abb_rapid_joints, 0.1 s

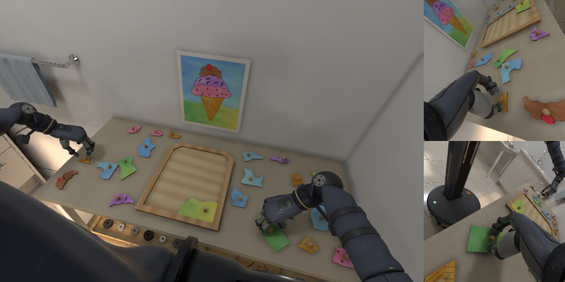R joints 15 50 -26 92 88 -88 -94, 392 -301 22, 0 0 -100, -35 94 0, 25, tips 15 27 124, 23 67 125, 7 66 125, -10 40 66, -21 39 59. L joints 24 64 -35 74 106 -62 -74, 488 436 47, 0 -1 -100, -49 87 -1, 25, tips 15 -27 124, 23 -67 125, 6 -67 125, -10 -40 66, -21 -39 60. Torso joints 757. Base. Camera 62 -170 656, 71 16 -68, 25 -97 4
T_ROB_R: MoveAbsJ [14.9,50.0,-25.6,91.9,88.1,-88.5,-94.3], vmax, fine, tool0;
T_ROB_R: g_MoveTo 24.5;
T_ROB_R: Set_thumb [15.1,27.0,124.5];
T_ROB_R: Set_index [23.4,66.8,125.0];
T_ROB_R: Set_middle [6.8,66.3,125.4];
T_ROB_R: Set_ring [-10.4,40.3,66.0];
T_ROB_R: Set_little [-21.3,39.4,59.3];
T_ROB_L: MoveAbsJ [24.1,63.7,-34.6,74.2,105.7,-61.6,-74.4], vmax, fine, tool0;
T_ROB_L: g_MoveTo 24.8;
T_ROB_L: Set_thumb [15.3,-26.8,124.2];
T_ROB_L: Set_index [23.4,-66.5,125.0];
T_ROB_L: Set_middle [6.4,-66.7,125.4];
T_ROB_L: Set_ring [-10.3,-40.0,65.7];
T_ROB_L: Set_little [-21.5,-38.8,59.7];
Set_torso [757.1];
Set_base [0.0,0.0,0.0];

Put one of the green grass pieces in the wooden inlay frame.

T_ROB_R: g_MoveTo 14.3;
T_ROB_R: Set_thumb [15.1,33.0,124.5];
T_ROB_R: Set_index [23.4,62.8,125.0];
T_ROB_R: Set_middle [6.8,61.3,125.4];
T_ROB_R: Set_ring [-10.5,40.3,66.2];
T_ROB_R: Set_little [-20.9,39.5,59.2];
T_ROB_L: g_MoveTo 24.6;
T_ROB_L: Set_thumb [15.4,-26.8,124.2];
T_ROB_L: Set_index [23.4,-66.6,125.0];
T_ROB_L: Set_middle [6.4,-66.7,125.3];
T_ROB_L: Set_ring [-10.3,-40.1,65.8];
T_ROB_L: Set_little [-21.3,-38.8,59.8];
